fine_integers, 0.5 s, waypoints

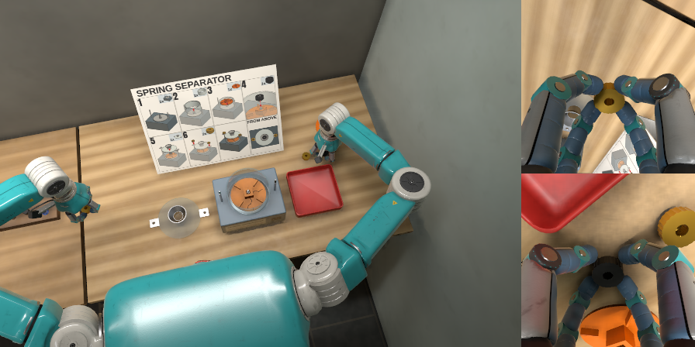R 485 -438 12, 0 0 -100, 99 14 0, 28, tips 0 -21 122, 21 0 122, 0 20 122, -21 0 122. L 374 273 200, 0 0 -100, 37 93 0, 20, tips 0 17 122, 15 0 122, 0 -17 122, -19 0 122. Base. Camera -77 -110 1246, 39 -8 -92, -21 -98 -1
48499,-43817,1167,20630,23635,-38,2838,0,-2133,12242,2089,0,12227,0,2045,12243,-2121,0,12241,37433,27347,20044,5959,30842,-3,2015,0,1653,12222,1517,0,12226,0,-1702,12195,-1853,0,12221,0,0,0

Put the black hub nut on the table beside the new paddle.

48477,-43795,1826,20629,23637,-33,3137,0,-2219,12260,2185,0,12201,0,2212,12296,-2259,0,12234,37437,27346,20060,5958,30841,-2,533,100,55,11328,-681,0,10924,500,598,10796,70,0,11146,6,0,0
